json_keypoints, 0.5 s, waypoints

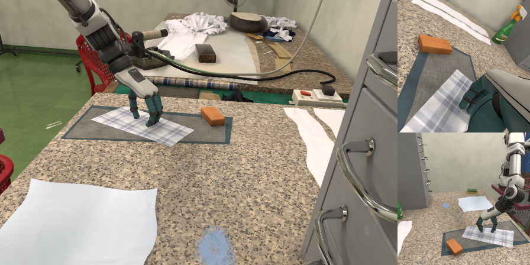R 660 424 30, 0 0 -100, 93 -37 -1, 40, tips 15 20 124, 21 74 125, 4 74 125, -12 75 122. Camera 836 -344 434, -3 87 -50, 100 7 6
{"arm": {"points": [660.4, 423.6, 149.9, 632.1, 435.1, 30.0, 687.6, 412.8, 29.7], "thumb": [14.7, 19.6, 124.3], "index": [21.0, 74.4, 125.3], "middle": [4.0, 74.4, 125.2], "ring": [-12.4, 75.2, 121.8]}}

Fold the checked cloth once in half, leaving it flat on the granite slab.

{"arm": {"points": [655.3, 430.4, 137.9, 627.4, 441.0, 17.9, 683.5, 419.0, 18.0], "thumb": [14.6, 19.6, 124.2], "index": [21.0, 74.9, 125.6], "middle": [4.1, 74.3, 125.2], "ring": [-12.5, 75.1, 121.8]}}
